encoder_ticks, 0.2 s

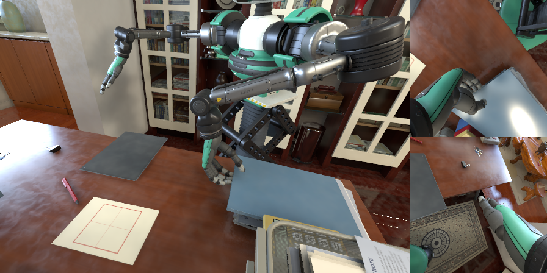R joints 89 62 -83 95 74 -79 44, 514 -307 173, -34 5 -94, 92 -17 -34, 30, tips 55 104 75, 27 144 96, 5 153 102, -18 145 97, -39 121 88. L joints 104 58 -119 105 86 -85 -3, 355 326 88, -53 63 -57, -37 43 82, 26, tips 15 -26 124, 21 -67 126, 4 -68 125, -12 -68 122, -25 -75 108. Torso joints 228. Camera 658 632 446, -46 -73 -51, -86 51 5
3062,2753,1106,3125,2892,1154,2545,30,55,104,75,27,144,96,5,153,102,-18,145,97,-39,121,88,3228,2711,695,3242,3027,1083,2015,26,15,-26,124,21,-67,126,4,-68,125,-12,-68,122,-25,-75,108,228

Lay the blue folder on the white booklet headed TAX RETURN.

3062,2753,1106,3126,2893,1154,2545,30,55,104,75,27,143,97,5,153,103,-18,145,97,-40,123,85,3222,2652,716,3198,3056,1061,2023,31,15,-24,124,21,-69,126,4,-70,125,-12,-71,122,-27,-73,109,228
